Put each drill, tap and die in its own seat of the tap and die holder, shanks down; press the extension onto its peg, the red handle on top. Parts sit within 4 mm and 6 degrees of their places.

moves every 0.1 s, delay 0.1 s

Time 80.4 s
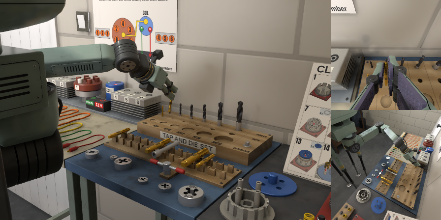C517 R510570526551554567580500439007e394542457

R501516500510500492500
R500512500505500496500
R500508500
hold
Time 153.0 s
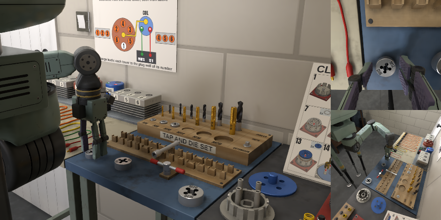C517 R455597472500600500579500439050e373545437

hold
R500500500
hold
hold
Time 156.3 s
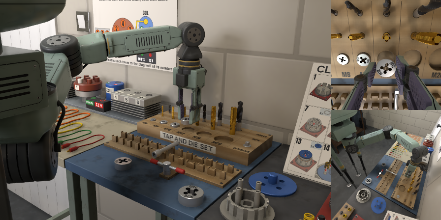C517 R524583503500600500579500439036e440533471

R501507500
hold
R500501500
hold
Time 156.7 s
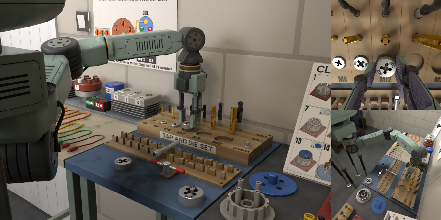C517 R524586504500600500579500439036e440535472

hold
R500502501
R501505501
R501507501
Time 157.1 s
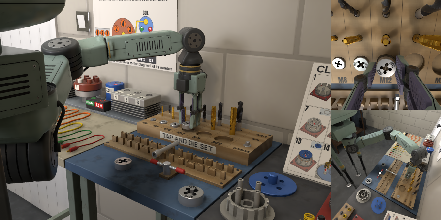C517 R524587504500600500579500439036e440535472

R500507500
R500505500
R500503500500500500515
R500501500500500500506
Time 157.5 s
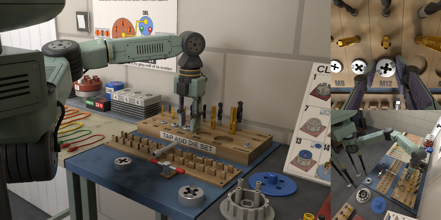C517 R524589504500600500579500439036e440536472

hold
hold
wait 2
R500499500
R500494499
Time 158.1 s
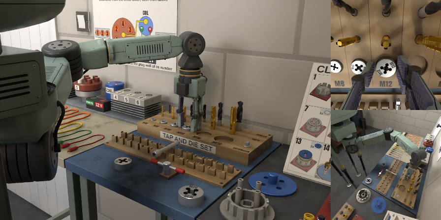C517 R524589504500600500579500439043e440536472

R498487497
R491482490
R482482482500500500514
R474488473
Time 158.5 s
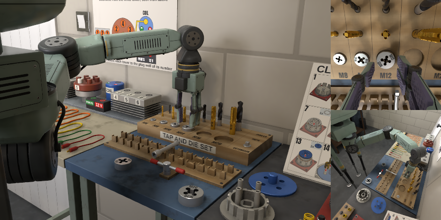C517 R521583500500600500579500439043e436533471

R468494468
R466497465
R465498464
R465499463
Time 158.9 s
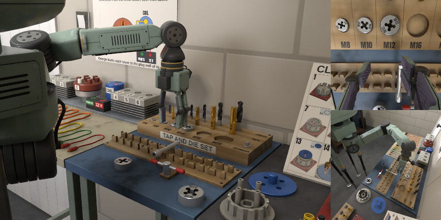C517 R509581488500600501579500439057e424530468

R465499464e462501486
R466499465
R465500464
R467501466
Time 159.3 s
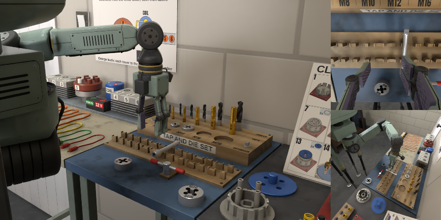C517 R495580473500600501579500439057e407530461

R468502467
R473506472
R478510478
R486514486
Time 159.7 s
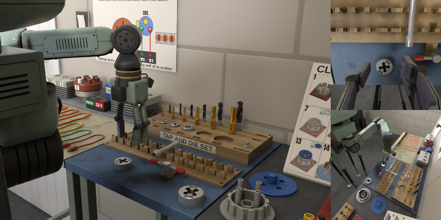C517 R483582460500600501579500439057e394530453

R491517492
R496515497
R499511499
R500505500
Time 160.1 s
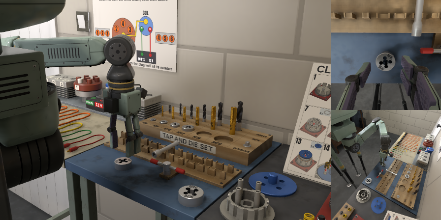C517 R479588457500600500579500439057e389533451

hold
hold
R499506500
R499512500
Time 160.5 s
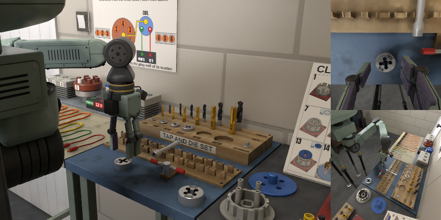C517 R479589457500600500579500439057e389534451

R499514499
R500512499
R500510499
R499507500
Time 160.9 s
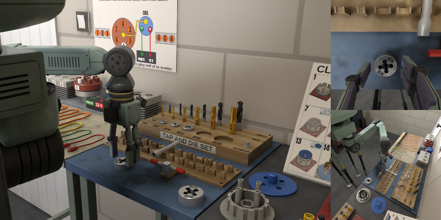C517 R479595457500600500579500439057e389536452

hold
hold
hold
R500500500500500500476
hold
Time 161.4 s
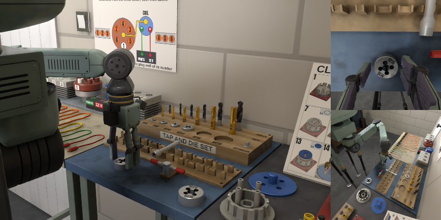C517 R479596457500600500579500439057e389537452

hold
hold
hold
hold
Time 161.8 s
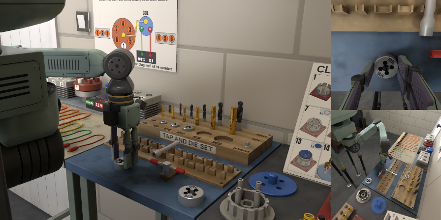C517 R479596457500600500579500439044e389537452

hold
hold
hold
hold
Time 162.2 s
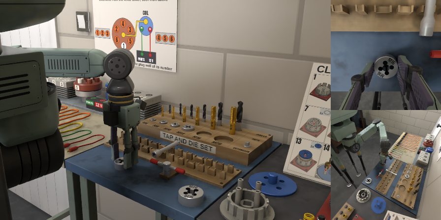C517 R479596457500600500579500439043e389537452

R500497499
R500492499
R500483500
R500473501
R504467504
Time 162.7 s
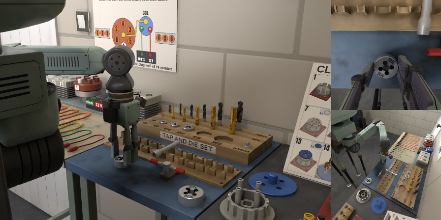C517 R479593456500600500579500439043e389535451

R512464508e514486506
R523472515
R533484521
R538494524
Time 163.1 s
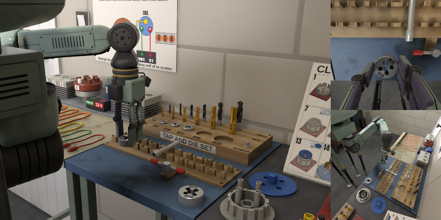C517 R484579460500600500579500439043e394530453

R539497525
R538499525
R537501526
R538501527
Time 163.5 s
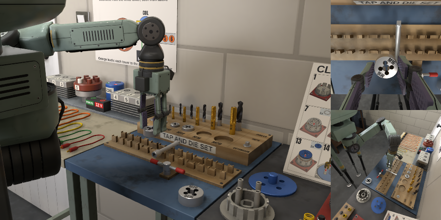C517 R501577471499600499579500439043e414527463

R539501527
R540501526
R540501526
R538501525
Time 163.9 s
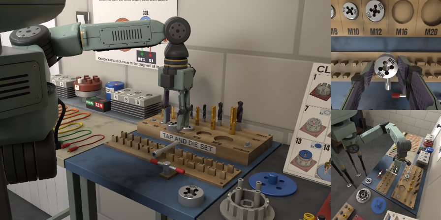C517 R515578481499600499579500439043e427527467

R534501523
R530502520
R526506517
R520511513
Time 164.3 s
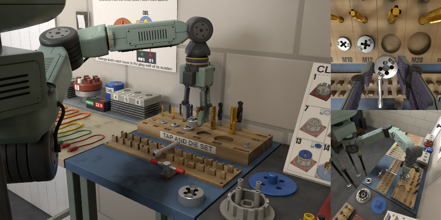C517 R529578491499600499579500439043e442528470

R513515508
R507514505
R502510502
R500505500
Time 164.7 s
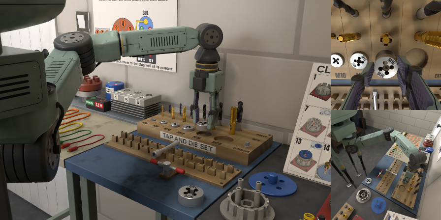C517 R536584495500600500579500439043e449532471

R500502500
hold
hold
hold
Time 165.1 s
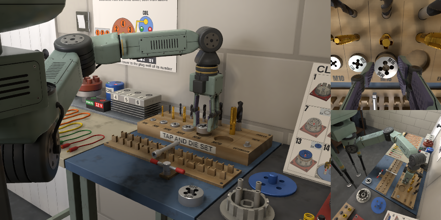C517 R536585495500600500579500439043e449532471

R500502500
R501504500
R501507500
R501507500
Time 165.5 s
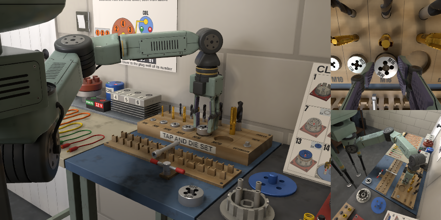C517 R536586495500600500579500439043e449533471

R500507500
R500506500
hold
R500502500500500500514
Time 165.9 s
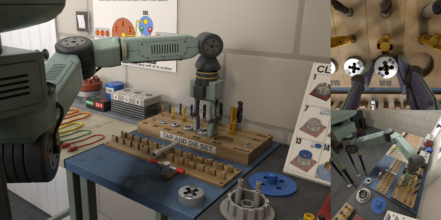C517 R536589495500600500579500439043e449534472

R500501500500500500506
hold
hold
hold
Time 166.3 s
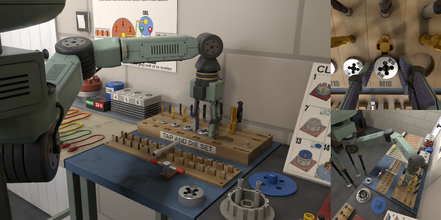C517 R536589495500600500579500439050e449534472

hold
R500499500
R500493499
R500486497
R498482487
R495483475500500500517
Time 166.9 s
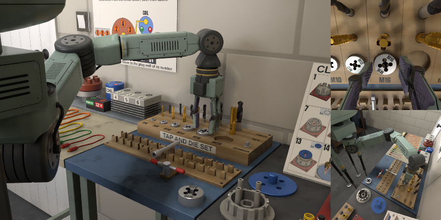C517 R536586494500600500579500439050e449533472

R492488462
R490494454
R489498450e485495498
R489499451
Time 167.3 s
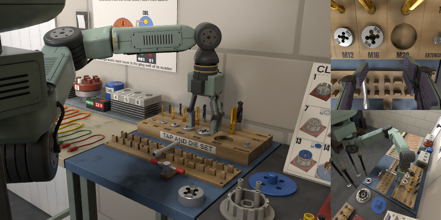C517 R533581477500600501579500439067e444528470

R489499450
R488498448
R488499448e498506502
R489499448e501510504
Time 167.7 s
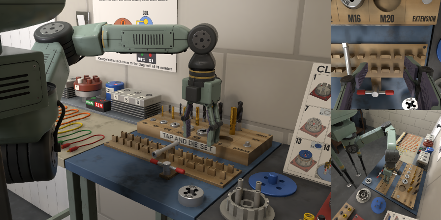C517 R528581456500600501579500439067e439525469

R490500449e504502501
R489499449e505493498
R490499449e508493498
R491500454e515507503
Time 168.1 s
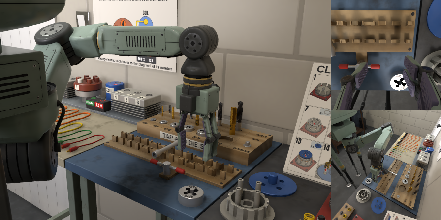C517 R524580435500600501579500439067e440526469

R493504461e516512505
R493510468e513507503
R495515477e509502501
R498517487e506505502
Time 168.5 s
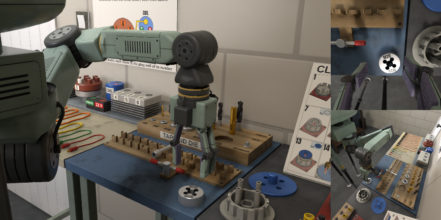C517 R521583420500600501579500439067e445528470

R500515494
R500510498
hold
R500501500
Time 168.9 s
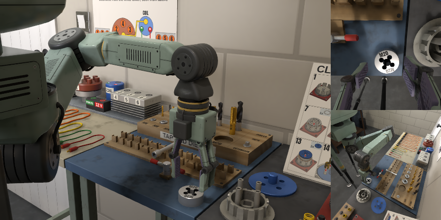C517 R520588417500600500579500439067e447529470

hold
hold
R500506499
R500511499
R501514499
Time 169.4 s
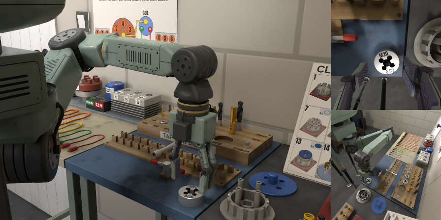C517 R520590417500600500579500439067e447530470

R501512500
R500509500
R500507500
hold
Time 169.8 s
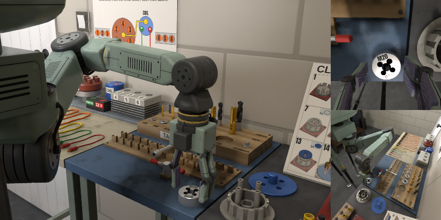C517 R521595417500600500579500439067e448531471

hold
R500500500
R500500500500500500476
hold
hold
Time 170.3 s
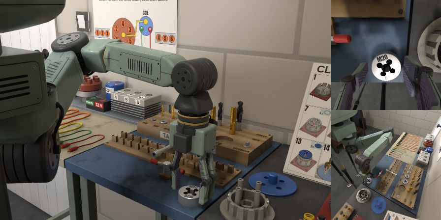C517 R521595417500600500579500439064e448532471

hold
hold
hold
hold
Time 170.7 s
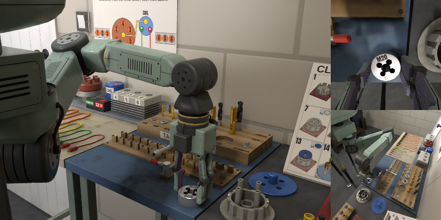C517 R521595417500600500579500439054e448532471

hold
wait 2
R500497500
R500491500
R501482501
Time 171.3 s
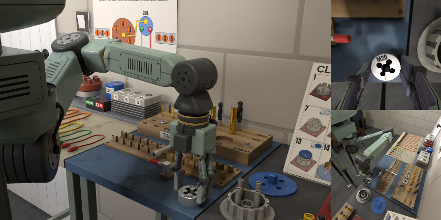C517 R521595417500600500579500439054e448532471

R501473501
R503467507
R507463517
R513471529e497498500
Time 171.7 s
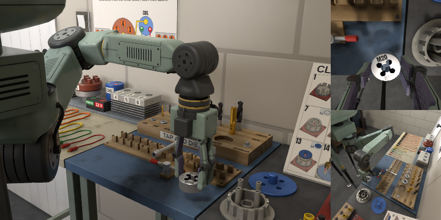C517 R521585418500600500579500439054e447528470

R518485537
R520495542
R519498544
R519499545
